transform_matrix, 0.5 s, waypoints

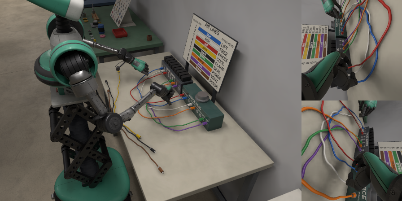R 528 -103 66, 52 -15 -84, 27 96 -1, 11, tips 18 29 106, 18 65 107, 6 44 74, -10 41 66, -21 39 59. L 493 265 63, 57 25 -78, -41 91 -1, 11, tips 18 -29 106, 18 -65 108, 7 -43 74, -10 -40 66, -21 -39 59. Base. Camera 6 -1169 982, 27 74 -61, 94 -35 0
right matrix: -0.809 0.272 0.521 0.528 0.224 0.962 -0.154 -0.103 -0.543 -0.008 -0.840 0.066; gripper: 0.011; thumb: 0.018 0.029 0.106; index: 0.018 0.065 0.107; middle: 0.006 0.044 0.074; ring: -0.010 0.041 0.066; little: -0.021 0.039 0.059
left matrix: -0.706 -0.415 0.574 0.493 -0.331 0.910 0.250 0.265 -0.626 -0.014 -0.780 0.063; gripper: 0.011; thumb: 0.018 -0.029 0.106; index: 0.018 -0.065 0.108; middle: 0.007 -0.043 0.074; ring: -0.010 -0.040 0.066; little: -0.021 -0.039 0.059
base: 0.000 0.000 0.000

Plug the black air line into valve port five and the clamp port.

right matrix: -0.633 0.647 0.425 0.412 0.525 0.763 -0.378 -0.239 -0.569 -0.017 -0.822 0.052; middle: 0.006 0.043 0.073
left matrix: -0.371 -0.859 0.354 0.349 -0.643 0.512 0.570 0.303 -0.670 -0.016 -0.742 0.051; thumb: 0.018 -0.028 0.106; index: 0.018 -0.064 0.108; ring: -0.010 -0.041 0.066; little: -0.021 -0.039 0.060
